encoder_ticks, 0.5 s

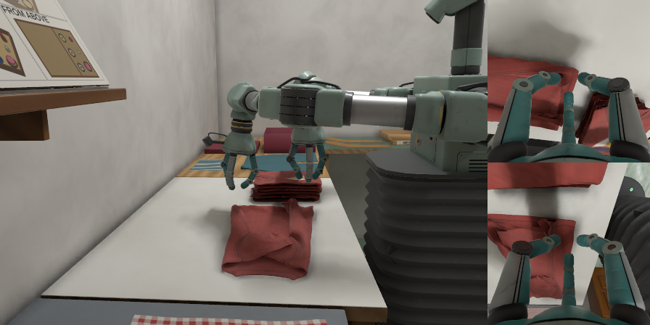R joints 93 28 -83 123 -123 118 82, 386 -86 104, 0 0 -100, -90 44 0, 30, tips 0 -24 147, 20 12 147, -20 12 146. L joints 94 -4 -92 60 -126 105 -13, 588 -74 81, 13 0 -99, 72 -69 9, 32, tips 0 25 145, 20 -12 145, -20 -12 145. Torso joints 244. Base. Camera 419 1055 368, 12 -97 -20, -99 -12 -2
3111,2367,1102,3443,652,3388,2978,30,0,-24,147,20,12,147,-20,12,146,3119,2005,1005,2729,618,3245,1903,32,0,25,145,20,-12,145,-20,-12,145,244,0,0,2048

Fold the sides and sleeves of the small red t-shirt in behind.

3115,2379,1064,3405,656,3341,2813,32,0,-24,147,21,12,147,-20,12,147,3108,1965,993,2630,654,3243,1769,24,0,24,146,21,-12,147,-20,-12,146,244,0,0,2048
